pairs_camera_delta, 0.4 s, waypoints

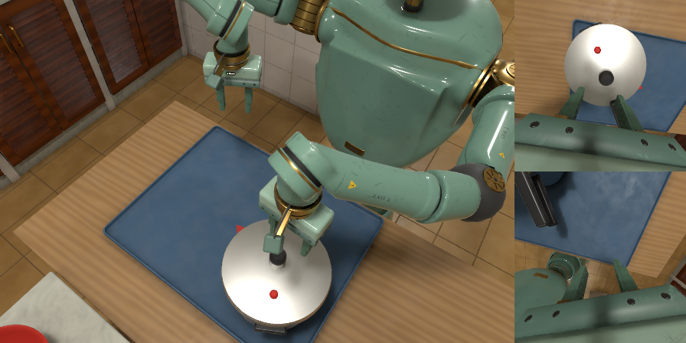R -49 -147 838, 0 59 81, -99 -9 7, 46. L 59 117 668, 0 59 81, -77 -51 37, 56. Base. Camera 846, 0 -59 -80

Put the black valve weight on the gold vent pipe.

R: position x=+0 y=+0 z=+0 rotation rx=+0.0 ry=+0.0 rz=+0.0 | L: position x=+53 y=-55 z=-23 rotation rx=+0.3 ry=+0.2 rz=-0.1 | base forward=+0 left=+0 turn_left=+0.0
